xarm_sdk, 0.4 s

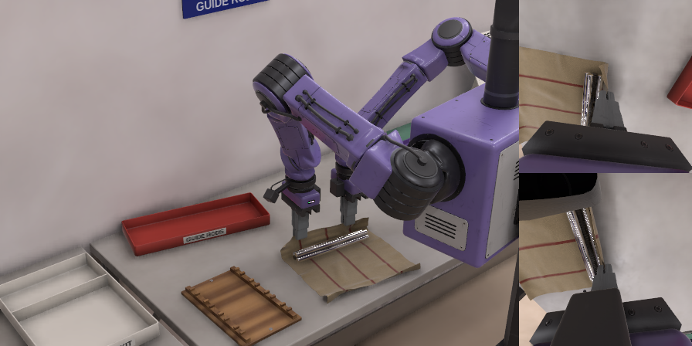R 432 -51 848, 0 0 -100, 96 -28 0, 2. L 469 79 851, 1 0 -100, 96 -28 1, 2. Base. Camera -582 1209 1815, 64 -61 -46, -70 -72 -2
right.set_servo_cartesian([431.6, -50.8, 847.6, -180.0, -0.2, 73.7])
right.set_gripper_position(14)
left.set_servo_cartesian([468.8, 79.3, 850.9, 179.6, 0.1, 73.7])
left.set_gripper_position(14)
base.move(0.0, 0.0, 0.0)

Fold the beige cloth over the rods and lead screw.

right.set_servo_cartesian([435.9, -52.6, 851.5, -180.0, -0.1, 73.7])
right.set_gripper_position(0)
left.set_servo_cartesian([472.8, 78.4, 853.5, 179.6, 0.0, 73.7])
left.set_gripper_position(0)
base.move(0.1, 0.0, 0.0)
